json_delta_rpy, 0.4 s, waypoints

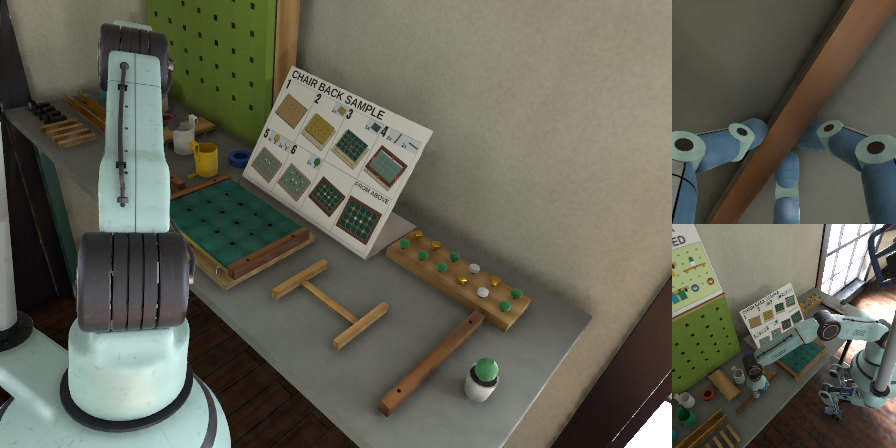R 407 506 23, 0 0 -100, -99 13 0, 20, tips 0 -22 146, 14 10 145, -11 9 145. Base. Camera -320 -393 678, 73 35 -59, 50 -86 12

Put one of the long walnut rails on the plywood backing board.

{"arm": {"position": {"x": -0.4, "y": 0.8, "z": 33.6}, "grip": 0.04, "thumb": {"thumb_x": 0.0, "thumb_y": 7.9, "thumb_z": -3.2}, "index": {"index_x": 0.0, "index_y": -4.0, "index_z": 0.0}, "middle": {"middle_x": 2.2, "middle_y": -7.7, "middle_z": -2.0}}, "base": {"forward": -0.1, "left": 0.0, "turn_left": 0.0}}
